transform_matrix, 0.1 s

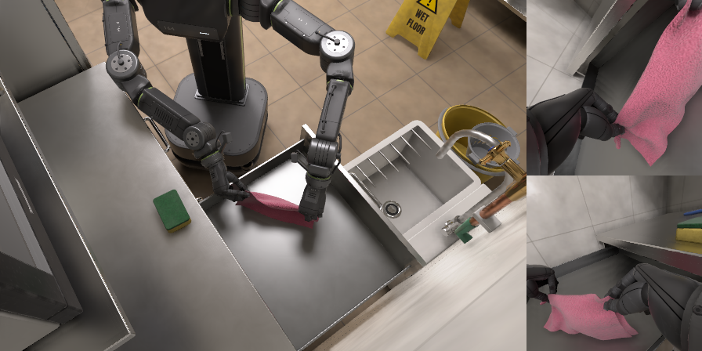R 619 285 103, 6 80 -60, 100 -5 3, 0, tips 13 32 106, 19 41 105, 7 42 107, -8 36 47, -18 35 43. L 634 468 73, 6 16 -99, -98 21 -2, 0, tips 13 -32 105, 21 -40 105, 5 -40 106, -8 -36 48, -18 -34 44. Camera 1042 416 1141, -42 -8 -90, -18 98 0
right matrix: 0.008 0.998 0.060 0.619 0.597 -0.053 0.801 0.285 0.802 0.029 -0.596 0.103; gripper: 0.000; thumb: 0.013 0.032 0.106; index: 0.019 0.041 0.105; middle: 0.007 0.042 0.107; ring: -0.008 0.036 0.047; little: -0.018 0.035 0.043
left matrix: -0.204 -0.977 0.055 0.634 -0.964 0.210 0.161 0.468 -0.169 -0.021 -0.985 0.073; gripper: 0.000; thumb: 0.013 -0.032 0.105; index: 0.021 -0.040 0.105; middle: 0.005 -0.040 0.106; ring: -0.008 -0.036 0.048; little: -0.018 -0.034 0.044

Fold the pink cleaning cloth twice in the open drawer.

right matrix: 0.009 0.998 0.062 0.625 0.595 -0.055 0.802 0.285 0.804 0.030 -0.594 0.089; thumb: 0.014 0.052 0.098; index: 0.017 0.033 0.101; middle: 0.004 0.031 0.101; ring: -0.008 0.035 0.048; little: -0.018 0.034 0.043
left matrix: -0.202 -0.978 0.059 0.640 -0.964 0.209 0.163 0.465 -0.172 -0.024 -0.985 0.045; thumb: 0.013 -0.042 0.102; index: 0.019 -0.034 0.103; middle: 0.005 -0.034 0.103; ring: -0.008 -0.036 0.047
